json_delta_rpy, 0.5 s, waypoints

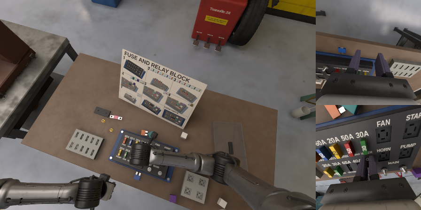R 254 46 914, -1 0 -100, -50 -87 0, 8. L 172 219 943, 0 0 -100, 50 87 0, 39. Base. Head -11 69. Camera 215 -11 1660, 36 -7 -93, -20 -98 0

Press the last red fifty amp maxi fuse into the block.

{"right": {"position": {"x": -0.9, "y": 0.2, "z": -9.5}, "rotation": {"roll": 0.0, "pitch": -0.2, "yaw": 0.0}, "grip": 0.00}, "left": {"position": {"x": 0.0, "y": 0.2, "z": 0.1}}, "head": {"pan": -0.1, "tilt": 0.0}}
